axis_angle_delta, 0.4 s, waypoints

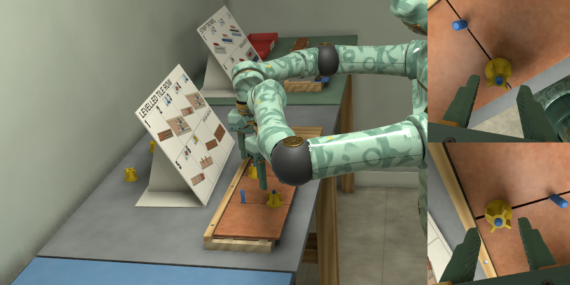R 576 -71 94, 0 0 -100, -100 7 0, 44. L 498 82 94, 0 0 -100, -73 -68 0, 44. Base. Camera 193 1489 799, 28 -88 -38, -96 -26 -10

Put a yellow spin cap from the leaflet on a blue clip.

right position: 0.0 0.0 0.6; rotation: 0.00 0.00 1.00 45.3
left position: 0.0 0.0 0.6; rotation: 0.00 0.00 1.00 45.9
base: 0.0 0.0 0.0
